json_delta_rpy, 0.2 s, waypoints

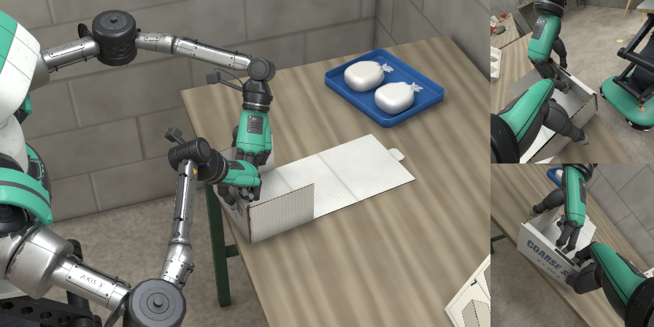R 496 -46 78, 1 0 -100, 95 31 1, 4, tips 15 34 123, 21 55 124, 7 53 122, -10 43 59, -21 40 56. L 518 64 71, -28 11 -95, 20 98 5, 96, tips 15 12 123, 24 -105 125, 6 -105 125, -10 -40 66, -21 -39 59. Base. Camera 239 -1237 1253, 17 73 -66, 96 -27 -5

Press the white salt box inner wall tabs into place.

{"right": {"position": {"x": -0.2, "y": 0.0, "z": -19.1}, "rotation": {"roll": 0.0, "pitch": 0.6, "yaw": -0.2}, "grip": 0.00, "thumb": {"thumb_x": 3.5, "thumb_y": 29.9, "thumb_z": -13.5}, "index": {"index_x": -0.6, "index_y": -11.5, "index_z": -4.5}, "middle": {"middle_x": -1.6, "middle_y": -7.6, "middle_z": -3.5}, "ring": {"ring_x": 0.0, "ring_y": 0.4, "ring_z": -2.0}, "little": {"little_x": -0.1, "little_y": 0.0, "little_z": -2.0}}, "left": {"position": {"x": 2.3, "y": 0.1, "z": -1.3}, "rotation": {"roll": 0.0, "pitch": 0.2, "yaw": 0.0}, "thumb": {"thumb_x": 0.1, "thumb_y": 0.1, "thumb_z": 0.3}, "index": {"index_x": 0.6, "index_y": -0.6, "index_z": 0.2}, "middle": {"middle_x": 0.1, "middle_y": -0.2, "middle_z": 0.0}, "ring": {"ring_x": 0.1, "ring_y": -0.1, "ring_z": -0.4}, "little": {"little_x": -0.1, "little_y": -0.4, "little_z": 0.0}}, "base": {"forward": 0.0, "left": 0.1, "turn_left": 0.0}}
